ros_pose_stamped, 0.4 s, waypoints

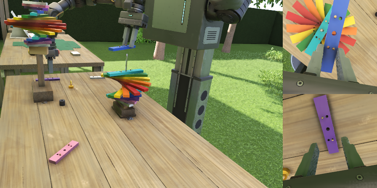R 499 -506 61, 0 0 -100, -26 -97 0, 42. L 372 8 287, 25 7 -97, 26 -97 0, 23. Base. Camera 952 721 427, -64 -68 -36, -74 66 9
right_pose: {position: {x: 0.4990, y: -0.5057, z: 0.0614}, orientation: {x: 0.991, y: -0.131, z: 0.000, w: 0.001}}
right_gripper: {position: 0.0420}
left_pose: {position: {x: 0.3718, y: 0.0078, z: 0.2867}, orientation: {x: -0.983, y: -0.131, z: -0.130, w: 0.017}}
left_gripper: {position: 0.0234}
base: {forward: 0.0000, left: 0.0000, turn_left: 0.000}

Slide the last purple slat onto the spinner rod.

right_pose: {position: {x: 0.4847, y: -0.5025, z: 0.0471}, orientation: {x: 0.991, y: -0.131, z: 0.000, w: 0.001}}
left_pose: {position: {x: 0.3664, y: 0.0276, z: 0.2780}, orientation: {x: -0.983, y: -0.129, z: -0.130, w: 0.017}}
left_gripper: {position: 0.0001}
